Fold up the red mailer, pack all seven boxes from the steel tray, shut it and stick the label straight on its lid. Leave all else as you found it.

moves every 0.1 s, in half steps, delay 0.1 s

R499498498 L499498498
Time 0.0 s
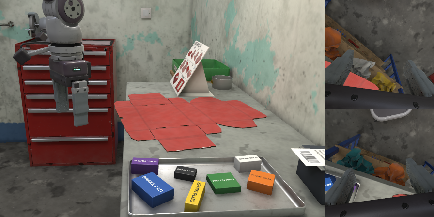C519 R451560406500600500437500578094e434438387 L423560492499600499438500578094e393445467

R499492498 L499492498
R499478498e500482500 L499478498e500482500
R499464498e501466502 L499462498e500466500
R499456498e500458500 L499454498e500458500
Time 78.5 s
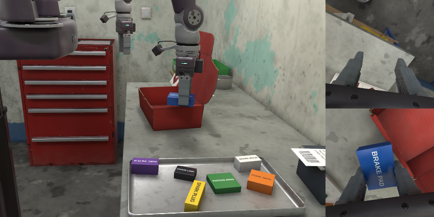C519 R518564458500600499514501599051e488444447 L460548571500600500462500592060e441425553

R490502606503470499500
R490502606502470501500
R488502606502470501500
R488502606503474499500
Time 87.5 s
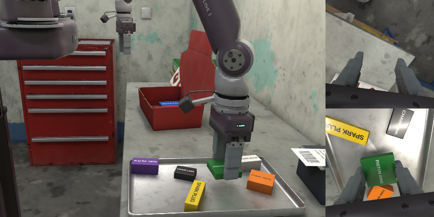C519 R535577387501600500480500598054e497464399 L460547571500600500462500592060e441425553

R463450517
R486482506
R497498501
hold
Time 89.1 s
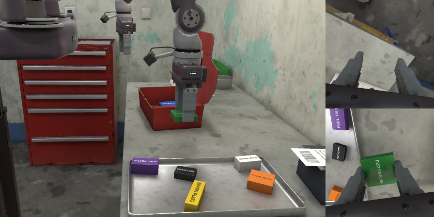C519 R517564425500600499478501598054e489442423 L460548571500600500462500592060e441425553

R518502603503498499500
R511504604
R507504604
R502504604503498499500
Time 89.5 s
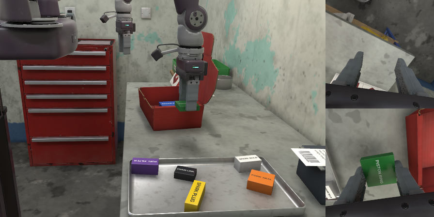C519 R520564448500600499477501597054e489444438 L460548571500600500462500592060e441425553

R500504605
R498506604502498501500
R499506602
R499504584
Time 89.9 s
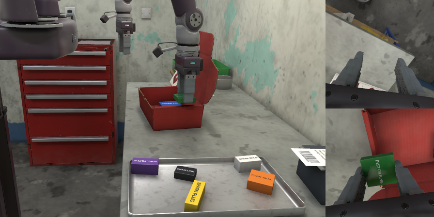C519 R519566470500600499476501597054e487448452 L460548571500600500462500592060e441425553

R498502562
R499500533
hold
R498498499
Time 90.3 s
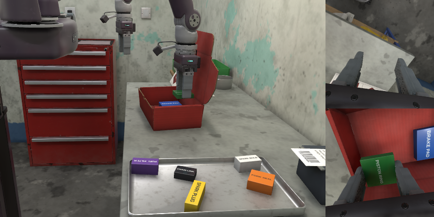C519 R519567482500600500475500597054e486451460 L460548571500600500462500592060e441425553

hold
hold
hold
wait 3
R499546497
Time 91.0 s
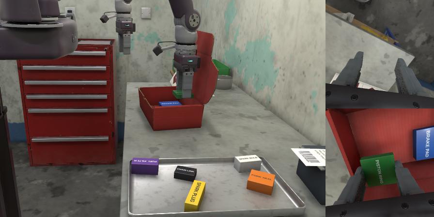C519 R519567482500600500475500597054e486451460 L460548571500600500462500592060e441425553

R499590497
R499590497
R499570497
R497544496
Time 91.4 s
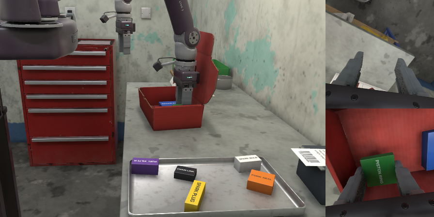C519 R519581482499600500476500597054e489463463 L460548571500600500462500592060e441425553

R497522496
hold
R498502499501500498514
R498500499501500498511
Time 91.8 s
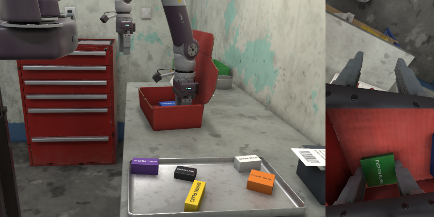C519 R519588482500600500476500597054e490469463 L460548571500600500462500592060e441425553

hold
hold
R499492497
R499464497500500500507
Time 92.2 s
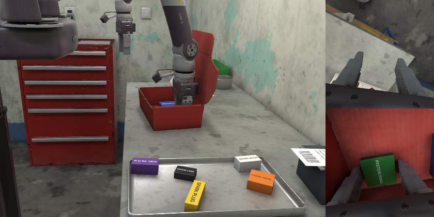C519 R519588482500600500476500597068e490469463 L460548571500600500462500592060e441425553

R499434497
R498410495
R497398487
R497410461
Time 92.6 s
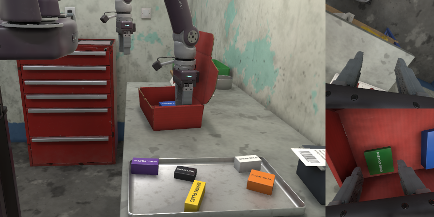C519 R519575482501600501476500597065e488458462 L460548571500600500462500592060e441425553

R499434430499500502509
R500466406499504502500
R500492391499508502500
R499502386499512502500e520486436 Le500502500
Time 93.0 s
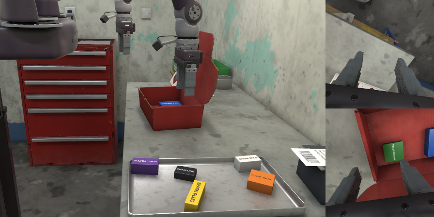C519 R519561469501600501477499597074e485444451 L460548571500600500462500592060e441425553

R496504386497516501500
R493504387497518501500
R491502388498520499500
R479502389498520499500
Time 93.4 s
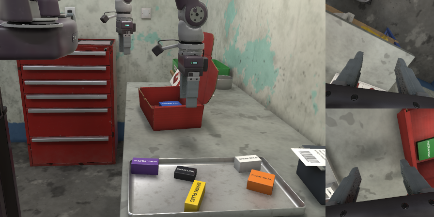C519 R520562444500600501488499599074e489442437 L460548571500600500462500592060e441425553

R472502390497518501500
R466500392499518502500
R464500393499518502500
R473500393498520499500
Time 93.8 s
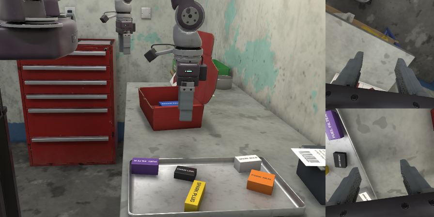C519 R515562421500600501502499600074e488440421 L460548571500600500462500592060e441425553

R484502396497520501500
R525506414497518501500
R568510435497518501500
R594510455497520501500
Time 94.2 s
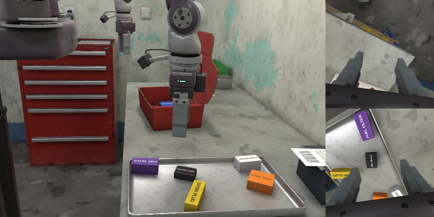C519 R515563399500600501516499599074e487442406 L459547571500600500462500592060e441425553

R604510467498520499500
R605510472498518499500
R603510473498518499500
R585508477499518497500
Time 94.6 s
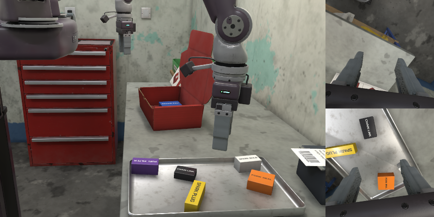C519 R537566392499600501530500595074e495454403 L460548571500600500462500592060e441425553

R563506485499518497500
R533502492499512497500
R510500498
hold
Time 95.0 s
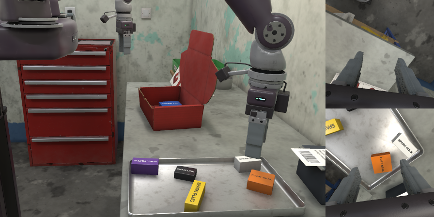C519 R551567389499600500541500591074e500465402 L460547571500600500462500592060e441425553

hold
hold
hold
R515540492500500500492
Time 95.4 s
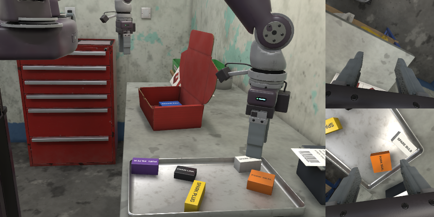C519 R551567389500600500541500591074e500465402 L460547571500600500462500592060e441425553

R528580485
R519586489500502500500
R507570495
R501544498
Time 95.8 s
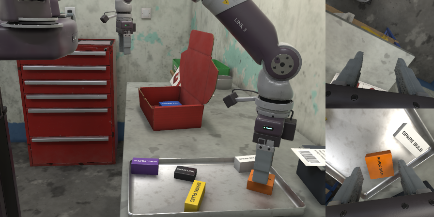C519 R556582387499600501542500591066e502481401 L460547571500600500462500592060e441425553

R497522501
hold
hold
hold
